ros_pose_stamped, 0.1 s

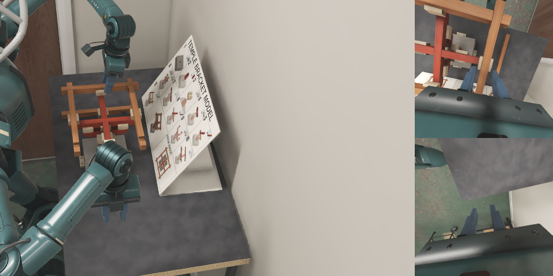R 330 -372 1071, 0 0 -100, 100 -1 0, 28. L 375 110 1051, -20 0 -98, 1 100 0, 34. Base. Camera 233 -1152 2200, 24 64 -73, 96 -24 11
right_pose: {position: {x: 0.3301, y: -0.3717, z: 1.0707}, orientation: {x: -0.710, y: -0.704, z: 0.001, w: 0.000}}
right_gripper: {position: 0.0284}
left_pose: {position: {x: 0.3748, y: 0.1096, z: 1.0512}, orientation: {x: -0.006, y: -0.995, z: 0.000, w: 0.102}}
left_gripper: {position: 0.0344}
base: {forward: 0.0000, left: 0.0000, turn_left: 0.000}

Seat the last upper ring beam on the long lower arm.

left_pose: {position: {x: 0.3743, y: 0.1126, z: 1.0675}, orientation: {x: -0.006, y: -0.995, z: -0.001, w: 0.102}}
